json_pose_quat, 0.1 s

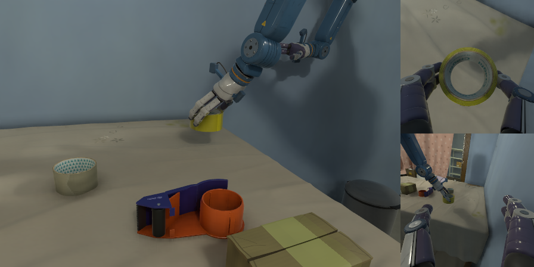R 569 -177 282, 57 82 -6, 81 -54 21, 126, tips 0 -75 146, 12 74 147, -12 74 147. L 685 222 103, 61 -16 -78, -26 -97 0, 88, tips 0 55 146, 12 -50 147, -12 -50 147. Camera 408 905 290, 38 -87 -31, -91 -41 4
{"right": {"position": [0.569, -0.177, 0.282], "rotation": [0.254, -0.605, -0.405, -0.637], "gripper": 0.126, "thumb": [0.000, -0.075, 0.146], "index": [0.012, 0.074, 0.147], "middle": [-0.012, 0.074, 0.147]}, "left": {"position": [0.685, 0.222, 0.103], "rotation": [0.045, 0.935, -0.122, 0.330], "gripper": 0.088, "thumb": [0.000, 0.055, 0.146], "index": [0.012, -0.050, 0.147], "middle": [-0.012, -0.050, 0.147]}}

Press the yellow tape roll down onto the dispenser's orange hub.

{"right": {"position": [0.568, -0.177, 0.302], "rotation": [0.254, -0.606, -0.405, -0.637]}, "left": {"position": [0.685, 0.222, 0.123], "rotation": [0.046, 0.935, -0.122, 0.330], "gripper": 0.074, "thumb": [0.000, 0.035, 0.146], "index": [0.012, -0.035, 0.146], "middle": [-0.012, -0.035, 0.146]}}
